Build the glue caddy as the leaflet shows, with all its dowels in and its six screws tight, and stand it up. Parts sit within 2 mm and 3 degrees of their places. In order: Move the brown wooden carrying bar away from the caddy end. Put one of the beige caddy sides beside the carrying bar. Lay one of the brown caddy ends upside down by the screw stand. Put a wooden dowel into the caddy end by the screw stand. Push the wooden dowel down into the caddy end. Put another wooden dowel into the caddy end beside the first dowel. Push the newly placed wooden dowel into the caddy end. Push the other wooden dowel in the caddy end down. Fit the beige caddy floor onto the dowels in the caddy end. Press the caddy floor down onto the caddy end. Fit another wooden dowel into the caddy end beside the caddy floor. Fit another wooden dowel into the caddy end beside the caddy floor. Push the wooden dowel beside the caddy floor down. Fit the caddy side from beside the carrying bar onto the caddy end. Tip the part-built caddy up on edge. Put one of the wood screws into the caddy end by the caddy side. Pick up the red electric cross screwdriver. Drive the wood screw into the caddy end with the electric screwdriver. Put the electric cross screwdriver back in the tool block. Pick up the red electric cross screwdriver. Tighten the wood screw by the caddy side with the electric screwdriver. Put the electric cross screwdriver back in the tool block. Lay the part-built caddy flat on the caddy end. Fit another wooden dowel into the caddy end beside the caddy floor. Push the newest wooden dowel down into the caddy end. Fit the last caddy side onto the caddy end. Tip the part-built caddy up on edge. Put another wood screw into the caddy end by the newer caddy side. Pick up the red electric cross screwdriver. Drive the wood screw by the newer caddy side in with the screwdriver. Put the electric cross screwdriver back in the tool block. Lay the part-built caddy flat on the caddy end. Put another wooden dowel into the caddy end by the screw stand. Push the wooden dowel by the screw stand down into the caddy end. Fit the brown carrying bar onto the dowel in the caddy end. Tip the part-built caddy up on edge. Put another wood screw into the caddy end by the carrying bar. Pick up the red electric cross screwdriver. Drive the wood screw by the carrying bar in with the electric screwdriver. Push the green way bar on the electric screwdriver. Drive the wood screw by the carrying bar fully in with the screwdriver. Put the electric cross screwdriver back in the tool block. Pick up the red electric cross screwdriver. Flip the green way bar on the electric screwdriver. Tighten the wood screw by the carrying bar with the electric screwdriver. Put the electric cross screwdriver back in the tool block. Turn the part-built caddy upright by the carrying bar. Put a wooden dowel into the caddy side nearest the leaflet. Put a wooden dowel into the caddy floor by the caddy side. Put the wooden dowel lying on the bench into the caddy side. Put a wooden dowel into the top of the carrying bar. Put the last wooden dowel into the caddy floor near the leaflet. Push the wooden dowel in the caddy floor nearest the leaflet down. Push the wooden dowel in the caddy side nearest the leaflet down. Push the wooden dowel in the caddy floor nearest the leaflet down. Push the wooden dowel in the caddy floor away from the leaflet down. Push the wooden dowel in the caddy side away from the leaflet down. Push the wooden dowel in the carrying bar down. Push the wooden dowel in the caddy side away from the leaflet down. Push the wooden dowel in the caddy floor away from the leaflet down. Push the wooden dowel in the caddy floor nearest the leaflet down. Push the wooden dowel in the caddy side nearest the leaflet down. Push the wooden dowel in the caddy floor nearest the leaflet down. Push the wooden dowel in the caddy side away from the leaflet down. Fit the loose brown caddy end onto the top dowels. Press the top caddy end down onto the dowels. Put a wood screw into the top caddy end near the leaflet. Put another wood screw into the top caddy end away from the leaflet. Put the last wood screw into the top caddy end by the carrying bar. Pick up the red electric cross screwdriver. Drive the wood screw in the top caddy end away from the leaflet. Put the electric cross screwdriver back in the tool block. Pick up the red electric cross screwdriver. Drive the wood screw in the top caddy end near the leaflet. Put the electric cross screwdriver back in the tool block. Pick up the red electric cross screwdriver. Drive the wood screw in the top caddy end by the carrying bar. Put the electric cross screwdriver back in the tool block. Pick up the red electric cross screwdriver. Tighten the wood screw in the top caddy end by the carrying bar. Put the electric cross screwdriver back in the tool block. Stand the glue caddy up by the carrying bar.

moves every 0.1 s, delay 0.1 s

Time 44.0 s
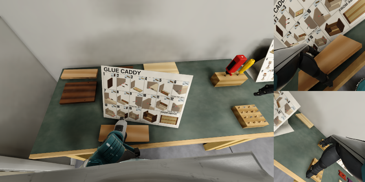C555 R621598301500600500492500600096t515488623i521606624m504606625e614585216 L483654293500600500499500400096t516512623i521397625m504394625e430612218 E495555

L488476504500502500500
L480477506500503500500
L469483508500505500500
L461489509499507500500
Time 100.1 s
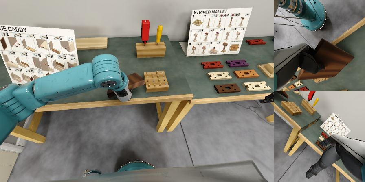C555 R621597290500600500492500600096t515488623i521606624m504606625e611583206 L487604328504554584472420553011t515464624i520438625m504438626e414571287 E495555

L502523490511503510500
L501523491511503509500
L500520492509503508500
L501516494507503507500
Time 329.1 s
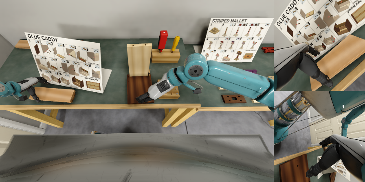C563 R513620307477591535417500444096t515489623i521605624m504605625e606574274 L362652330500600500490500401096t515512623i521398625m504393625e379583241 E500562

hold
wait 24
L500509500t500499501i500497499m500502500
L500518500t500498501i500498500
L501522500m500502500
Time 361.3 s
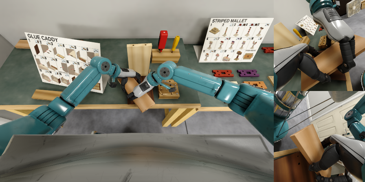C563 R499643319479593531417500444073t515504625i520591626m504592625e585585281 L491643331512598481416499445091t514506625i521400626m504401626e423599270 E500562

hold
Lt500501500
hold
hold
hold
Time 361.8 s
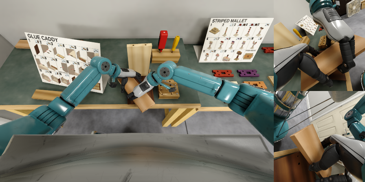C563 R499643319479593531417500444073t515504625i520591626m504592625e585584281 L491643331512598481416499445096t515512623i521395625m504395626e423599270 E500562

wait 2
Rt501550489i500466496m501481497 L499494501
L497487503
L494480504
L490478502
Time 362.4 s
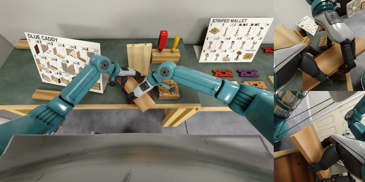C563 R499643319479593531417500444073t514504625i521591626m504592625e585584281 L491640331512598481416500445096t515512623i521395625m504395626e422599271 E500562

L483480500
L478483497
L479487496
Rt505550489 L482491496
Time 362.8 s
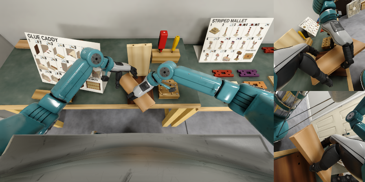C563 R499643319479593531417500444073t513504625i521591626m505592625e585584281 L483631331512598482416500445096t515512623i521395625m504395626e415596271 E500562

L487493498
L492495499
L496498500
L498500500
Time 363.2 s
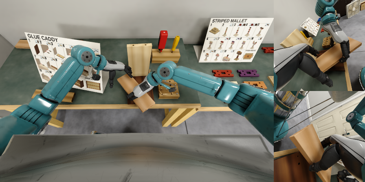C563 R499643319479593531417500444073t514503625i521591626m505592625e585584281 L478628330512598481416500445096t515512623i521395625m504395626e412596270 E500562

hold
hold
hold
Lt517489503i501493497m500497499
Lt548461497i503480490m500485497
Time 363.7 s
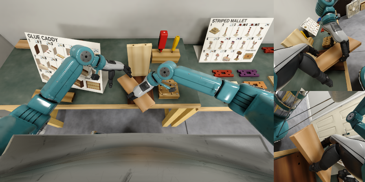C563 R499643319479593531417500444073t514504625i521591626m505592625e585584281 L478628330512598481416499445096t516511623i521395624m504395626e411596270 E500562

Lt558431479i504472483m500466489
Lt536413459i505467474m501466486
Lt495420455i503480482m501471481
hold
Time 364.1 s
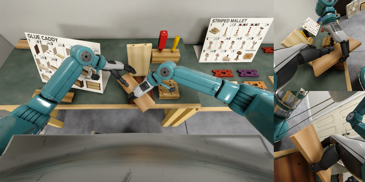C563 R499643319479593531417500444073t514504625i521591626m505592625e585584281 L478628330512598481416499445055t580432595i525364605m504359614e411596270 E500562

Lt485483491i500497496m500493494
Lt496500502i497507507m499507506
Lt496514510i491537523m499546522
Lt487527512i491569525m500591504
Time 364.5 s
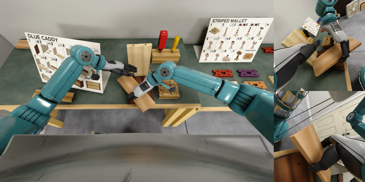C563 R499643319479593531417500444073t514504625i521591626m505592625e585584281 L478628330512598481416499445027t561402579i524366607m504355610e411596270 E500562

Rt505550489 Lt475539506i495577513m502592465
Lt469541495i499551501m503556451
Lt477529492i501522497m502517468
Lt487514494i500506499
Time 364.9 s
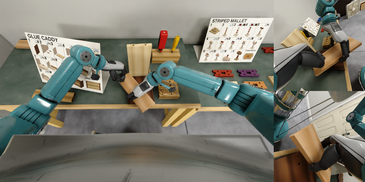C563 R499643319479593531417500444073t516503625i521591626m505592625e585584281 L478628330512598481416500445000t532444585i516445626m506455582e411596270 E500562

Lt495505498m500501495
R500499500499501500500 Lt499502499i500502499
R502497500498502501500 Lt498502499i501504499
R504495501496504502500e506497500
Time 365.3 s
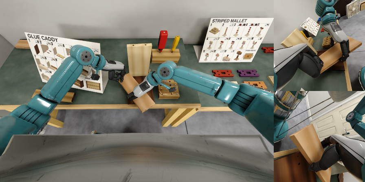C563 R499643319479593530416499445073t516503625i521591626m505592625e585584281 L478628330512598481416499445000t524454581i517450625m506457575e411596270 E500562

R506492502493508504500e508496499 Lt498502500
R507489504491510505500 Lt499501500i500501500
R508488504490511505500
R508488503490511505500
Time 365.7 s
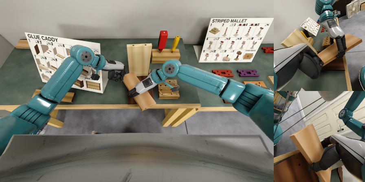C562 R502641328476595520411487456073t516503625i521591626m504592625e589585290 L477630338512598482418500443000t521456581i517452624m506457574e412598277 E500562

R507488503490511505500
R507488502490511505500
R506489501490510505500
R507489502490510505500
